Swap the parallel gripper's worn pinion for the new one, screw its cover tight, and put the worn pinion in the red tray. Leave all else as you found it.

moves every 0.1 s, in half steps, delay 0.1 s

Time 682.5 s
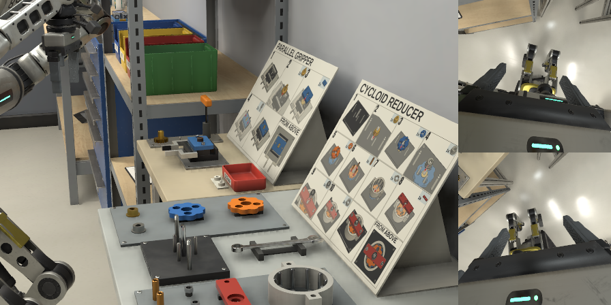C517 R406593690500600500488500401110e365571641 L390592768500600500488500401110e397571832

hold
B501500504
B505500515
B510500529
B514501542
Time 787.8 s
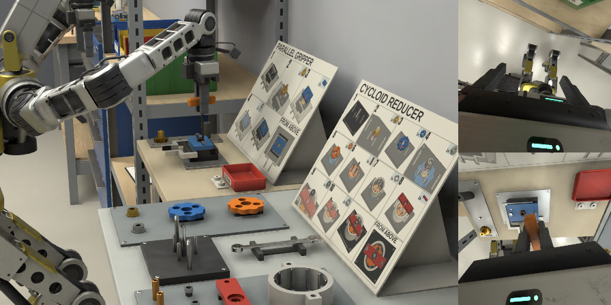C517 R484612707500600500542500409017e436586662 L396592803500600500539500408110e370571861

hold
R502500499500506500500
R502498499500516500500
R500498500500536500500
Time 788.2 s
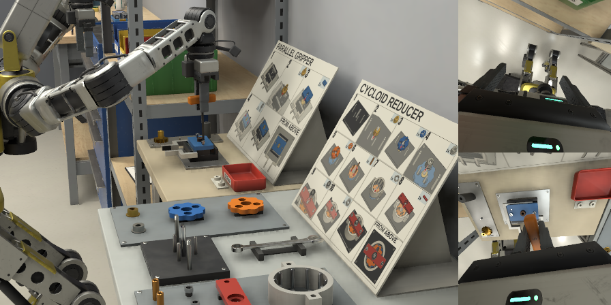C517 R485611707500600500537500407017e436585662 L396592803500600500539500408110e370571861

R500500500500556500500
R500500500500574500500e493484500
R500500503500586500500e488476501
R500498503500592500500
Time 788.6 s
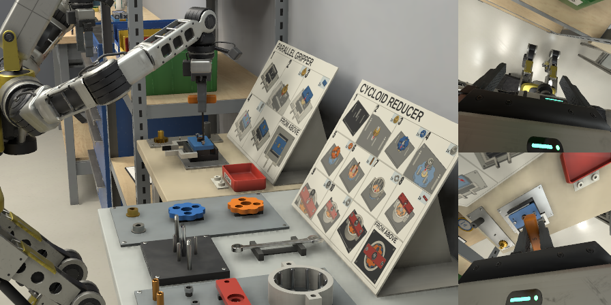C517 R485611708500600500484500401017e435582662 L396592803500600500539500408110e370571861

R501500502500592500500
R503500500500592500500e496492501
R501500502500592500500
R501500502500592500500
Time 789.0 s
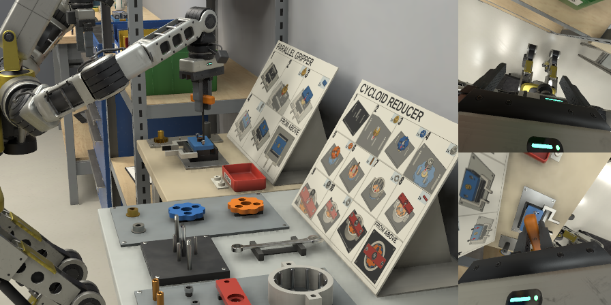C517 R485611708500600500423500436017e434581663 L396592803500600500539500408110e370571861

R503500500500592500500
R503500500500584500500e494490502
R502500499500572500500
R500500500500556500500
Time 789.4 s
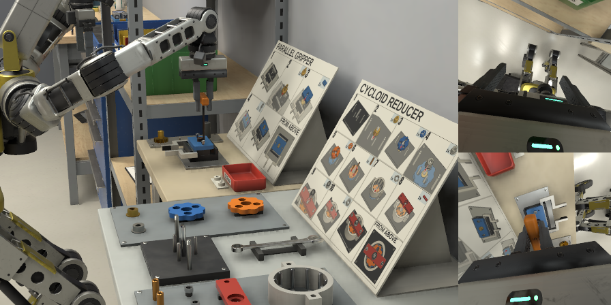C517 R485612708500600500401500488017e434580663 L396592803500600500539500408110e370571861

R500500500500540500500
R498500501499522498500
hold
hold
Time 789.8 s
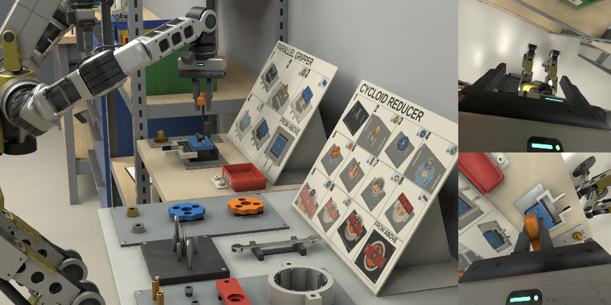C517 R485612708500600500401500513017e433579663 L396592803500600500539500408110e370571861

hold
hold
R497500500
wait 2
R500502500
